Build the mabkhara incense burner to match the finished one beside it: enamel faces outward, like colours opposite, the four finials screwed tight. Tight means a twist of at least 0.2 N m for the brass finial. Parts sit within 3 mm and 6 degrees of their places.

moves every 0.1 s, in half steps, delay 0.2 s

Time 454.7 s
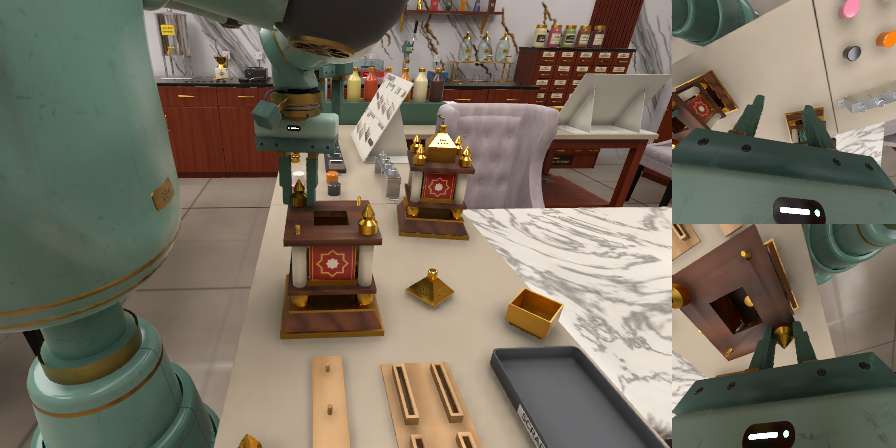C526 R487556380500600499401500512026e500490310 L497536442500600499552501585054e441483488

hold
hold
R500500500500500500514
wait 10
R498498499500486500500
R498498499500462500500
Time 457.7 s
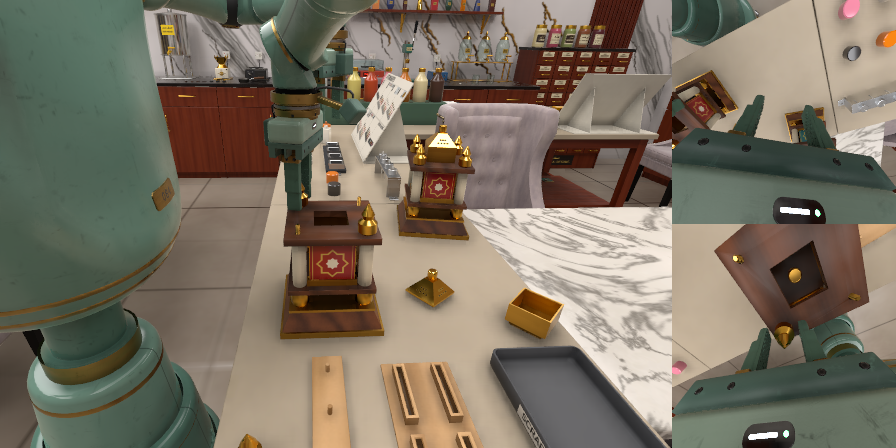C526 R487556380500600499490499400040e500477314 L497536442500600499552501585054e441483488

R500498500500440500500
R499498502502440501500
R497500501499440502500
R498500499500442500500
R500498500500440500500
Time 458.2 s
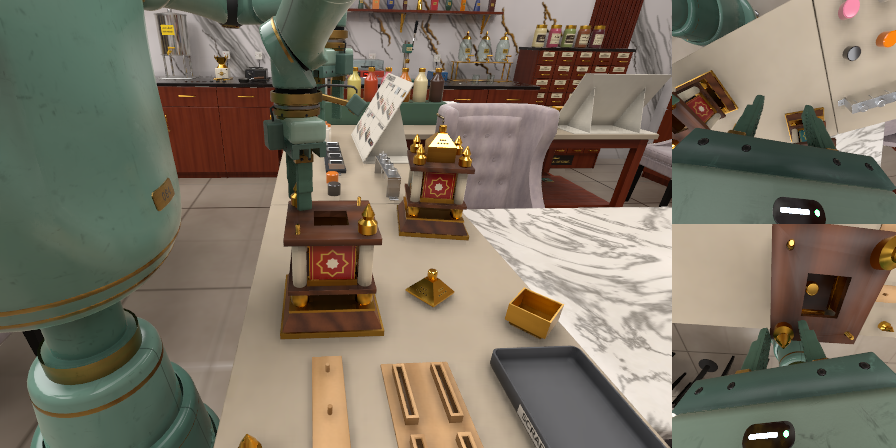C526 R487556381500600500547500412040e500474315 L497536442500600499552501585054e441483488

R500498500500440500500
R500500500500440500500
R501500498500440500500
R499498497499440502500
R498498499499440502500
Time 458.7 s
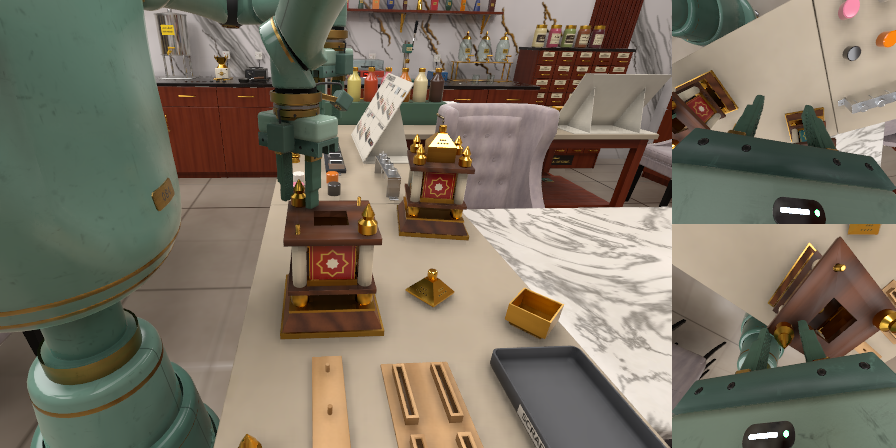C526 R487556381500600499588499452040e500470316 L497536442500600499552501585054e441483488

R500500500502454501500
R498500499502480501500
R498498499500496500500
hold
hold
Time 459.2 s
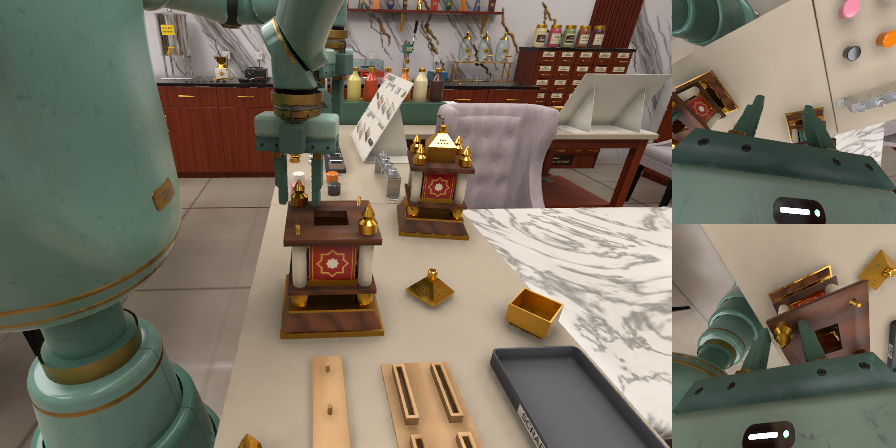C526 R487556380500600499599500488040e499469317 L497536442500600499552501585054e441483488

R498500499
hold
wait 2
R500500500500500500497
R500500500500500500497
R498500499500500500497
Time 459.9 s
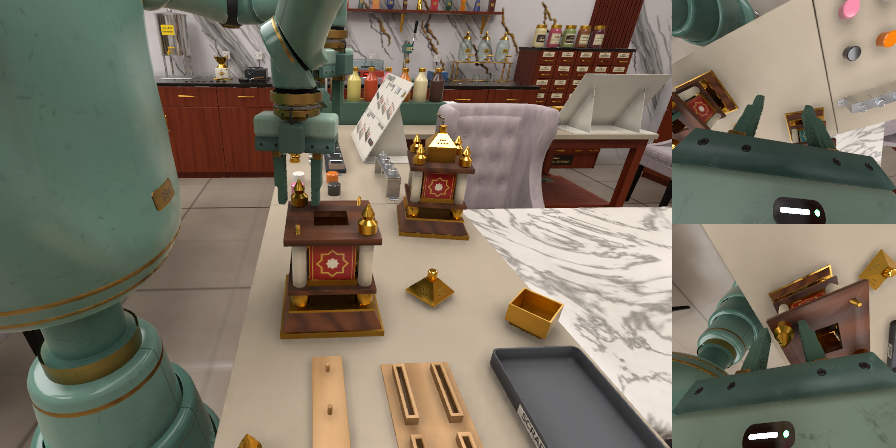C526 R487556381500600499599500488036e499469317 L497536442500600499552501585054e441483488

hold
R500498500500500500497
R500498500
R500498500500500500497
hold
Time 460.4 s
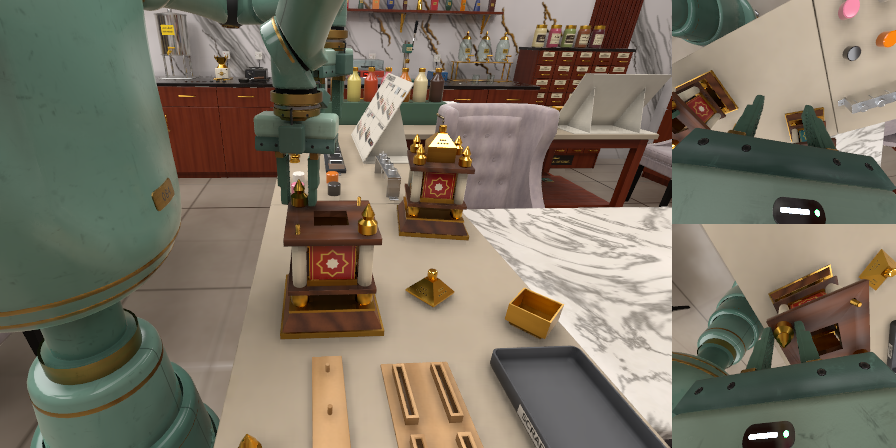C526 R487556381500600499599500488030e499469317 L497536442500600499552501585054e441483488

R498500499500500500497
hold
R498500499500500500497
hold
R498500499500500500497
R498500499500500500497
R500500500500500500497
R500500500500500500497
R500500500500500500497
R500500500500500500497
R498500499500500500497
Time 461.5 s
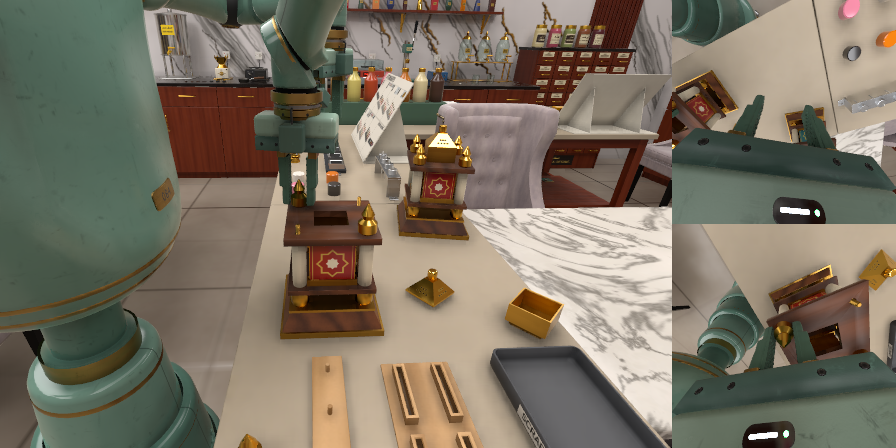C526 R487556381500600499599500488025e499469317 L497536442500600499552501585054e441483488

R498500499500500500497
hold
R500500500500500500497
R500500500500500500497
hold
R500500500500500500497
R500500500500500500497
R500500500500500500497
R500500500500500500497
R500500500500500500497
hold
R500500500500500500497
R500500500500500500497
R498500499500508500497
R498500499500520500497
R500500500500526500500
R500500500500530500497
R500500500501530498500
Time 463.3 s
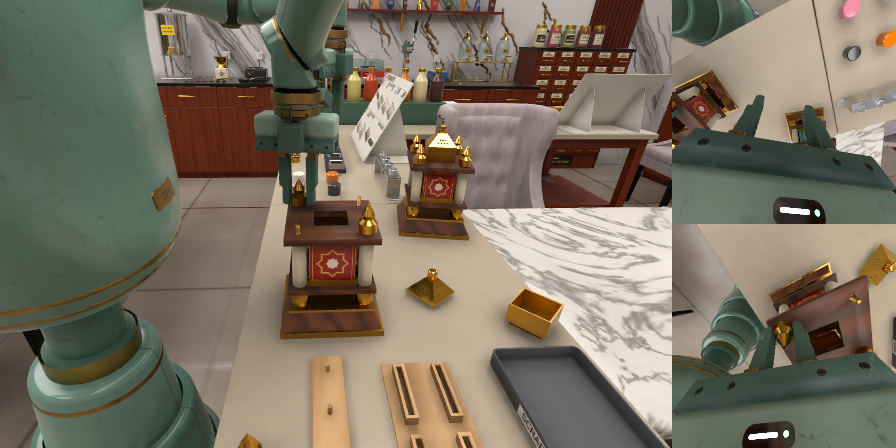C526 R487556381500600499598500479025e499469317 L497536442500600499552501585054e441483488

R500500500501530498497
R500500500500530500500
R500500500500530500500
R500500500500530500500
R500500500500530500497
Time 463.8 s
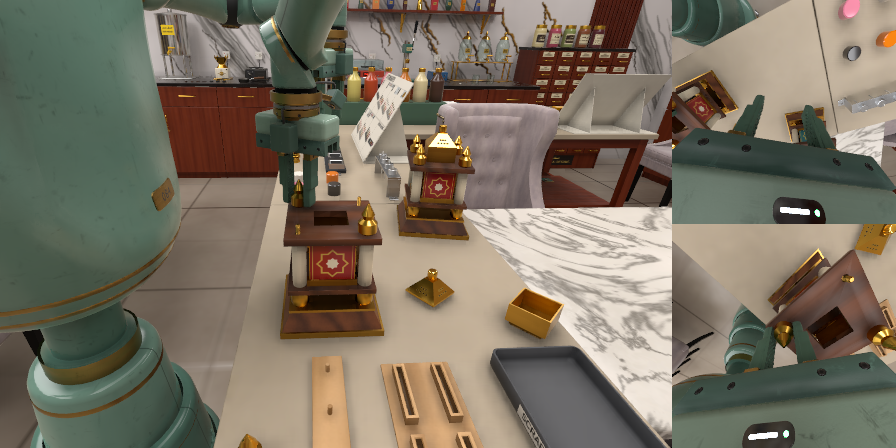C526 R487556381500600500588500452025e500471316 L497536442500600499552501585054e441483488

R501500498500530500497
R501500498500530500497
R500500500498530499500
R498498499498530499497
R498498499500530500500
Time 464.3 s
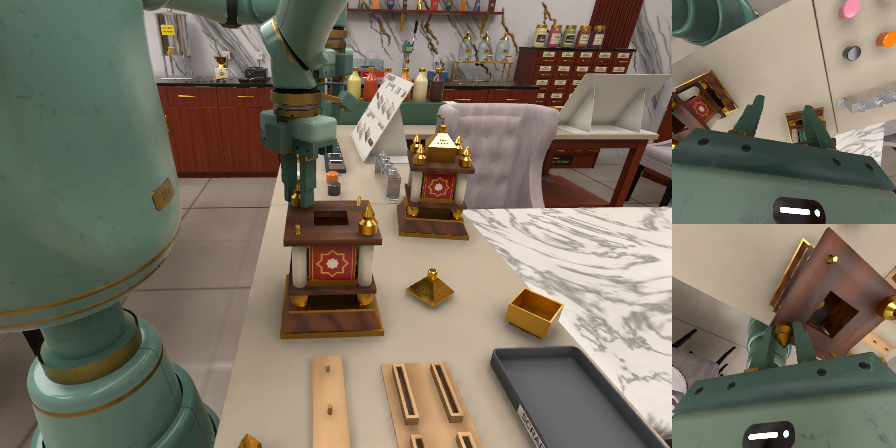C526 R487556381500600500570500428025e500472316 L497536442500600499552501586054e441483488

R498498499500530500500
R500498500500530500500
R500498500500528500500
R500498500500522500497
R500498500500510500497
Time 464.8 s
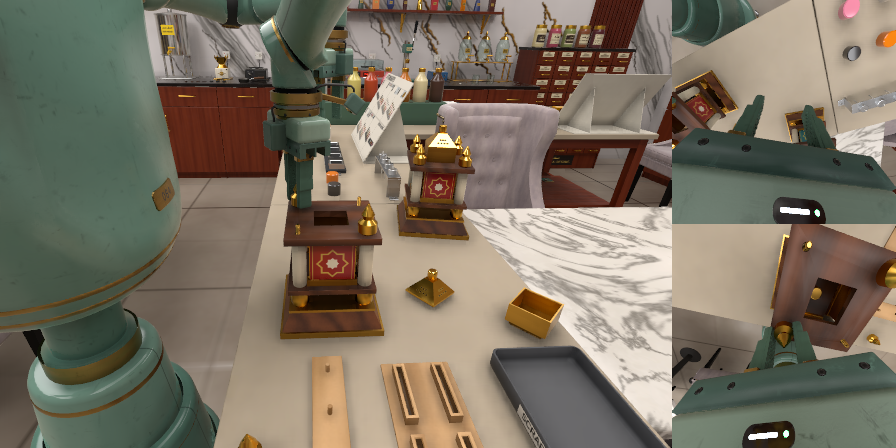C526 R487556381500600499546499411025e500474315 L497536442500600499552501585054e441483488

hold
R501498498501500498497
R501498498501500498497
hold
R498498499500516500500
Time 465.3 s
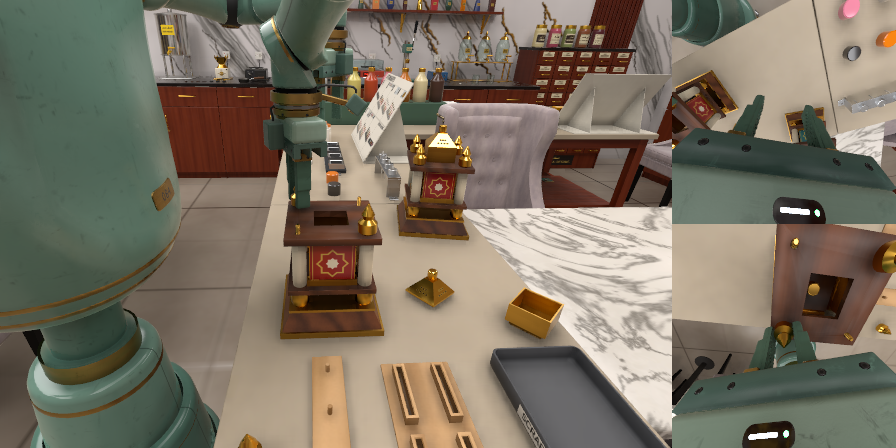C526 R487556381500600500540500408026e500474315 L497536442500600499552501585054e441483488

R498498499500546500500
R500500500500566500497
R500500500500572500497
R500500500500572500497
R500498500500572500497
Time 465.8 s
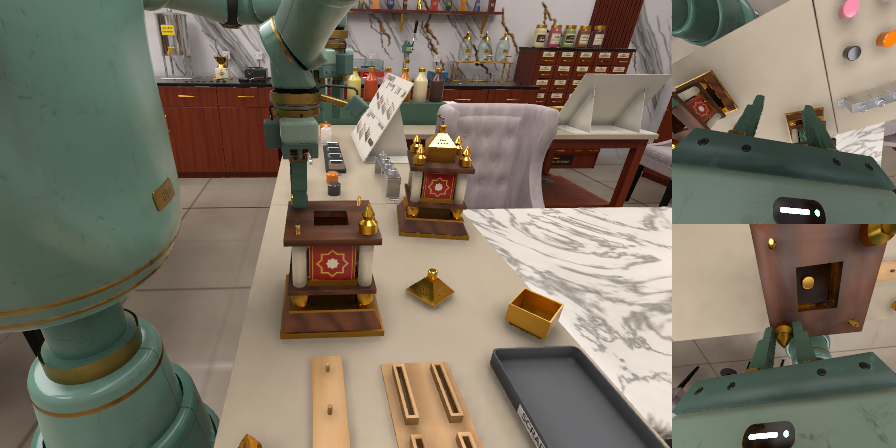C526 R487556381500600500503500400025e500477314 L497536442500600499552501585054e441483488

R500498500500572500500
R500500500500572500497
R500500500500572500500
R500500500500572500497
R498500499500572500500
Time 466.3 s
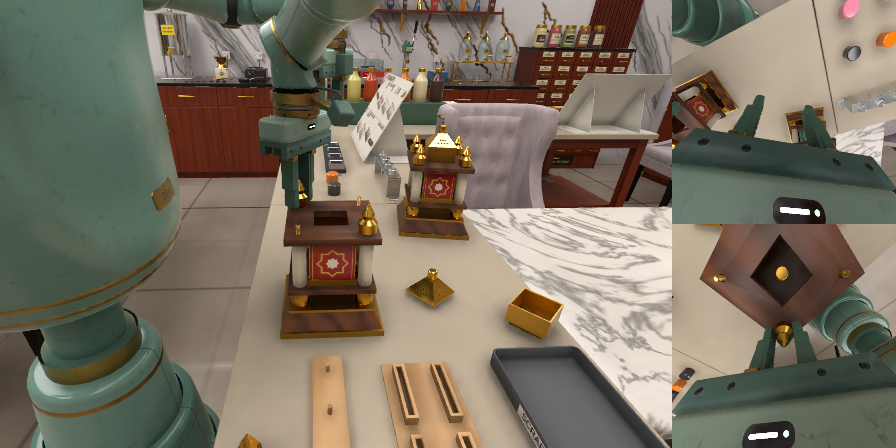C526 R487556381500600500438500421025e500482312 L497536442500600499552501585054e441483488

R498500499500572500500
R498500499500572500500
R498500499500570500500
R500500500500570500500
R498500499500556500500
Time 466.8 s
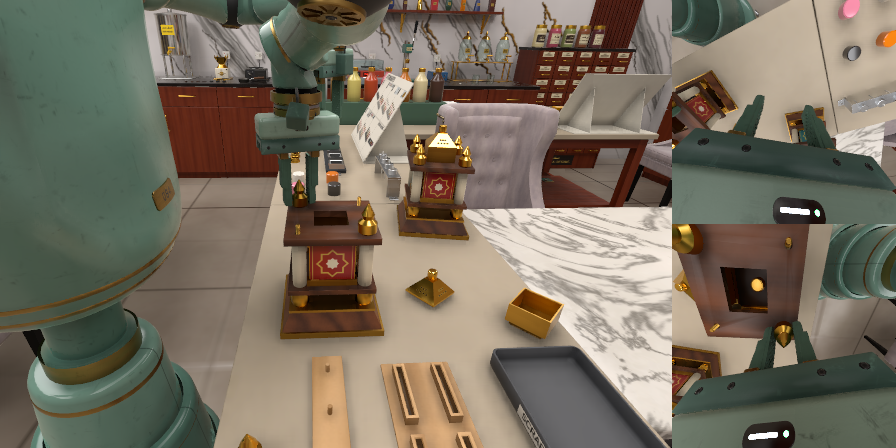C526 R487556381500600500402500480025e500487311 L497536442500600499552501585054e441483488

R498500499500528500500
hold
hold
R498500499500500500514
hold
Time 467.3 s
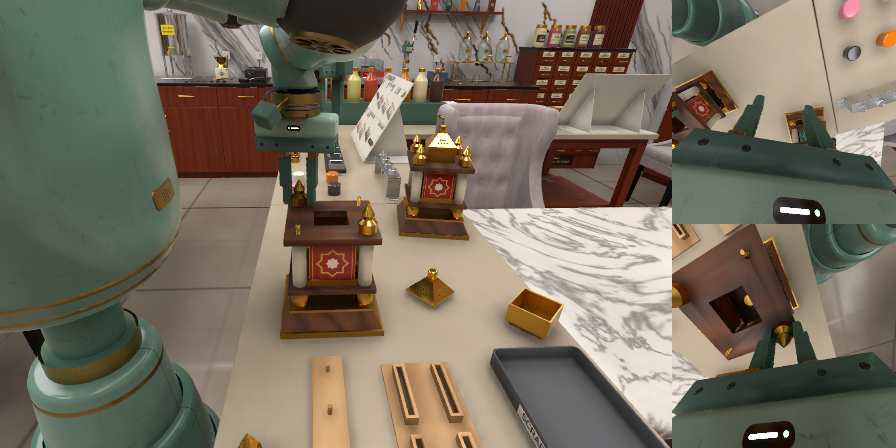C526 R487556381500600500401500512025e500489311 L497536442500600499552501585054e441483488

hold
R500498500
hold
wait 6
R500500500500486500500
R498500499500462500500
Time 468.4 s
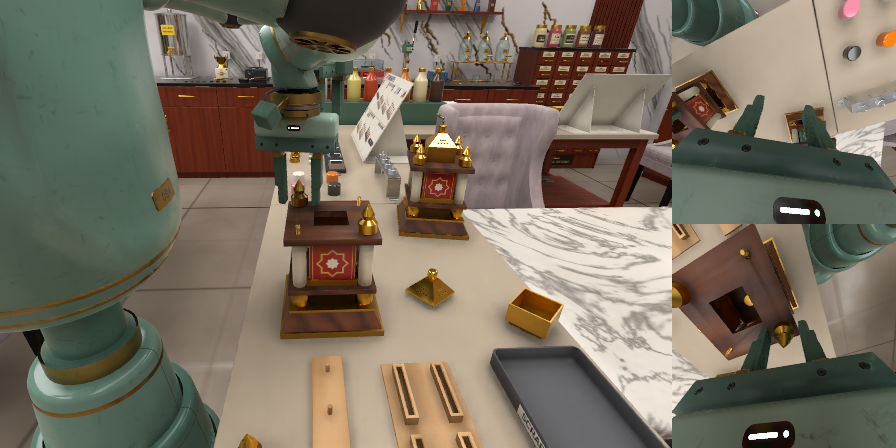C526 R487556381500600499401500512039e500489311 L497536442500600499552501585054e441483488

R498498499500446500500
R500498500500440500500
R500500500500440500500
R498500499500440500500
R499500497500440500500
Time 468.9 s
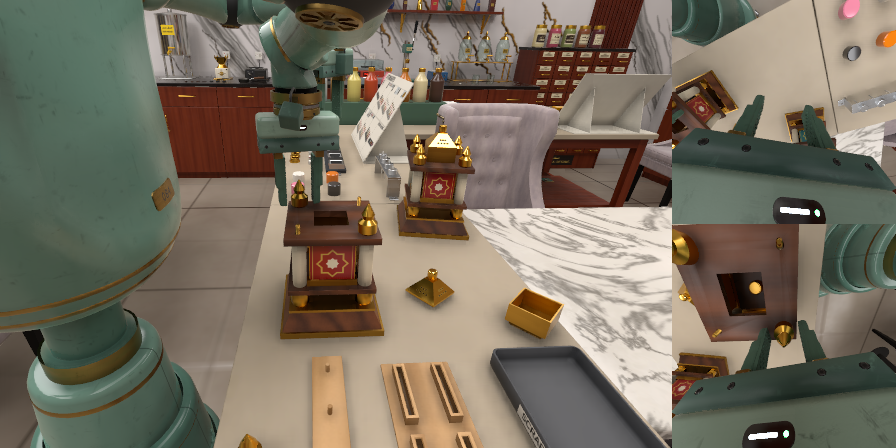C526 R487556381500600499407500464039e500485312 L497536442500600499552501585054e441483488

R501498498499440502500
R500498500500440500500
R500498500500440500500
R498500499502440501500
R500500500500442500500
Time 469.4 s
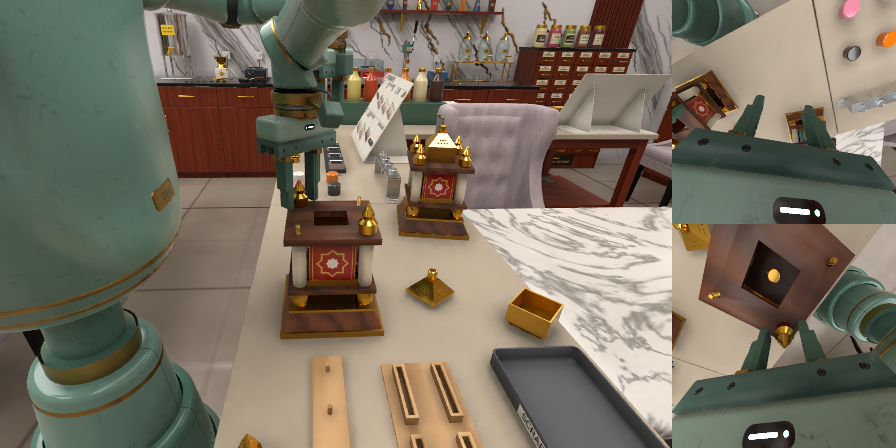C526 R487556380500600499442499418039e500481313 L497536442500600499552501585054e441483488

R500498500500442500500
R500498500500440500500
R499500497500440500500
R498500499500440500500
R498498499499440502500
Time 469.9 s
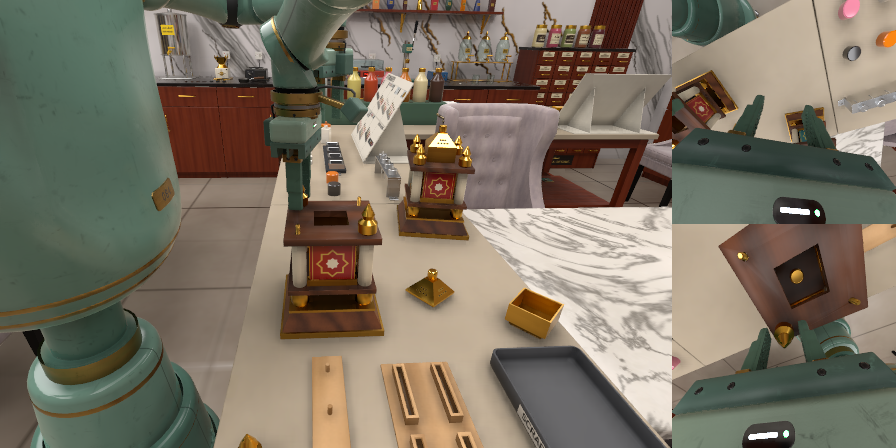C526 R488556380500600499496499400039e500477314 L497536442500600499552501585054e441483488

R500498500499440502500
R500500500500440500500
R500500500502440501500
R498498499502440501500
R498498499500442500500
